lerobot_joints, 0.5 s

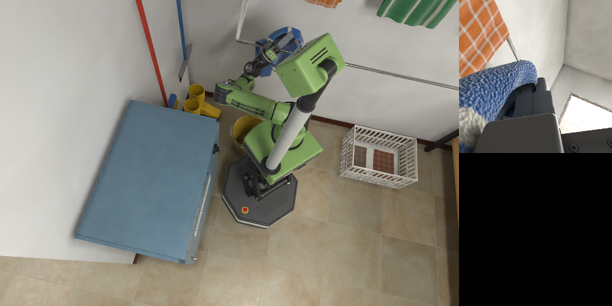R joints -38 93 -55 117 69 27 40, 347 -191 1305, -7 -74 67, -58 58 57, 4. Torso joints 371. Camera -277 591 2282, 28 -25 -93, -54 -84 6
{"j1.pos": -38.3, "j2.pos": 92.7, "j3.pos": -55.5, "j4.pos": 117.5, "j5.pos": 69.2, "j6.pos": 26.9, "j7.pos": 39.6, "grip.pos": 4, "t1.pos": 371.1}

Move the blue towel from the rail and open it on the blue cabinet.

{"j1.pos": -38.3, "j2.pos": 93.4, "j3.pos": -55.0, "j4.pos": 117.2, "j5.pos": 69.2, "j6.pos": 27.4, "j7.pos": 40.0, "grip.pos": 0, "t1.pos": 385.3}
